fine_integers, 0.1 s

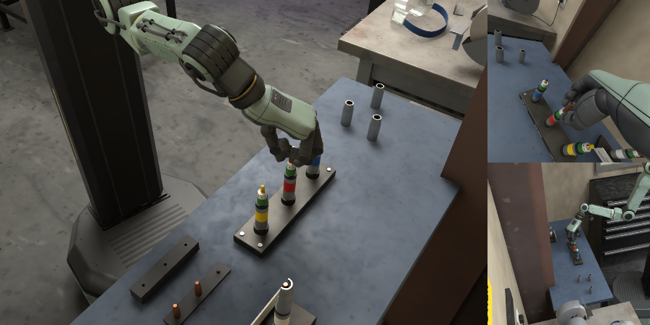R 611 105 152, 1 7 -100, 72 70 5, 15, tips 19 39 149, 31 73 150, 8 73 149, -13 48 80. Base. Camera 1077 -351 767, -57 43 -70, 60 80 0
61078,10459,15217,-12141,-28800,-1008,1457,1939,3923,14852,3122,7263,14982,831,7316,14946,-1328,4844,7955,0,0,0

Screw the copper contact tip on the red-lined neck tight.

61226,10346,15308,-7481,-30350,-1059,1440,1963,3921,14836,3122,7257,14983,854,7394,14929,-1328,4844,7966,0,0,-1
